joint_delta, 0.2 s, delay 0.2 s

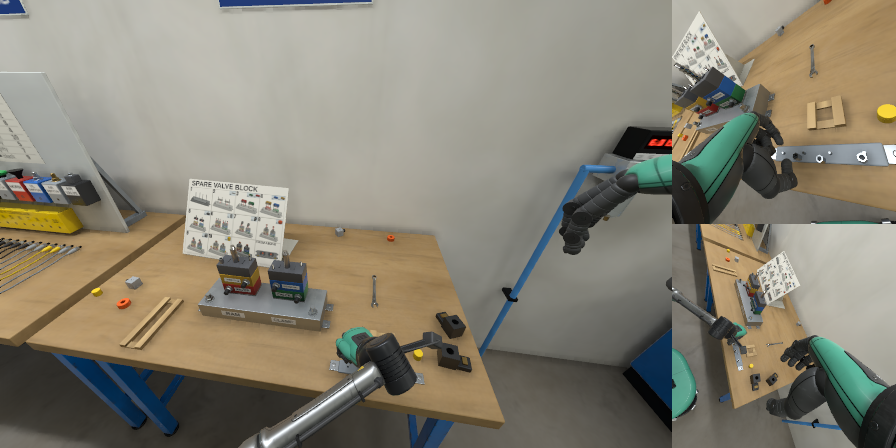R joints 96 113 -50 132 122 -84 -2, 269 -331 445, -1 0 -100, 87 50 -1, 62, tips 15 8 124, 21 85 125, 4 85 125, -13 85 122, -28 88 109. L joints 32 -2 -66 91 -11 -97 77, 403 -105 46, 0 0 -100, -97 -24 0, 13, tips 18 -27 106, 17 -67 108, 6 -44 74, -10 -40 66, -21 -39 59. Torso joints 322. Base. Camera 115 -11 601, 85 -10 -52, -11 -99 1

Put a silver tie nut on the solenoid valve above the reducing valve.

R500500500500500500500501t500500500i500500500m500500500r500500500 L492499495477495525509497t500497499i501502499m500500500r500500500l500500500 B500500500
